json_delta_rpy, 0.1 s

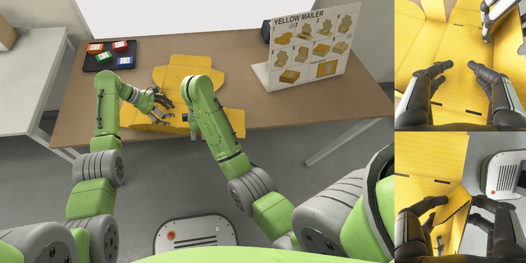R 467 -60 769, -1 -1 -100, -100 4 0, 23, tips 18 -27 131, 18 12 127, -18 7 125, -18 -36 146. L 579 46 775, -4 -70 -72, -100 5 0, 26, tips 19 21 146, 18 -21 147, -18 -39 149, -18 43 150. Base. Camera 101 -8 1433, 49 -7 -87, -13 -99 0

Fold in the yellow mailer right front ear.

{"right": {"position": {"x": -2.6, "y": -0.3, "z": 0.8}, "rotation": {"roll": 0.3, "pitch": -0.1, "yaw": 0.2}, "grip": 0.06}, "left": {"position": {"x": -4.1, "y": -3.4, "z": 0.1}, "rotation": {"roll": 0.3, "pitch": -0.2, "yaw": -0.1}, "grip": 0.29, "thumb": {"thumb_x": 0.0, "thumb_y": 2.9, "thumb_z": 0.0}, "index": {"index_x": 0.0, "index_y": -2.1, "index_z": 0.0}, "middle": {"middle_x": 0.0, "middle_y": -13.4, "middle_z": -0.7}, "ring": {"ring_x": 0.0, "ring_y": 23.8, "ring_z": -0.5}}}
